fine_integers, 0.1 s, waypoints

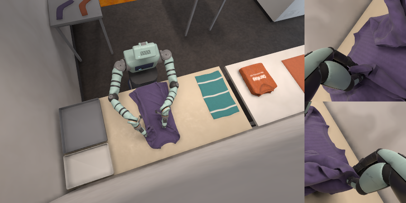R 762 -177 108, 16 7 -98, 89 42 18, 0, tips 15 37 102, 18 50 105, 5 49 105. L 728 16 60, 4 0 -100, -98 20 -4, 0, tips 16 -41 101, 19 -51 106, 4 -44 103. Base. Camera 937 -197 1430, -32 12 -94, 29 96 3
76232,-17744,10762,16254,25670,2271,0,1505,3724,10182,1750,4999,10535,460,4915,10478,72809,1555,5967,-19610,24114,-443,0,1599,-4076,10127,1882,-5086,10590,362,-4387,10323,0,0,0

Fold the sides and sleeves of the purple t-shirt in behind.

76229,-17712,10760,16363,25581,2263,0,1771,6318,8586,1634,2694,9403,397,3890,9950,72914,1352,6356,-19591,24098,-541,0,1784,-6540,8537,1609,-2652,9374,417,-3703,9924,70,-2,0
